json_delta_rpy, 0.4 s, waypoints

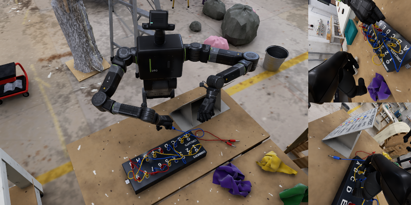R 402 -6 190, 7 2 -100, -37 93 0, 17, tips 17 25 106, 17 69 108, 7 44 74, -10 40 66, -21 39 59. L 442 232 299, 39 29 -87, -52 85 5, 17, tips 17 -24 106, 17 -69 108, 6 -43 74, -10 -40 67, -22 -39 59. Base. Camera 1167 -92 1365, -64 2 -77, 7 100 -3

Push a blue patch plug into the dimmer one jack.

{"right": {"position": {"x": -70.4, "y": 49.8, "z": -40.0}, "rotation": {"roll": -6.1, "pitch": 15.1, "yaw": 5.4}, "grip": 0.18, "thumb": {"thumb_x": 0.4, "thumb_y": -0.6, "thumb_z": 0.7}, "index": {"index_x": 0.5, "index_y": 0.3, "index_z": 0.1}, "middle": {"middle_x": 0.0, "middle_y": 0.1, "middle_z": -0.4}, "little": {"little_x": -0.2, "little_y": 0.1, "little_z": 0.1}}, "left": {"position": {"x": -8.2, "y": 66.4, "z": 34.1}, "rotation": {"roll": -4.1, "pitch": 1.9, "yaw": -15.5}, "thumb": {"thumb_x": 0.0, "thumb_y": -0.1, "thumb_z": 0.0}, "index": {"index_x": 0.0, "index_y": 0.2, "index_z": 0.0}, "middle": {"middle_x": -0.3, "middle_y": 0.1, "middle_z": 0.5}, "ring": {"ring_x": 0.0, "ring_y": 0.1, "ring_z": 0.2}, "little": {"little_x": 0.2, "little_y": 0.0, "little_z": 0.1}}}
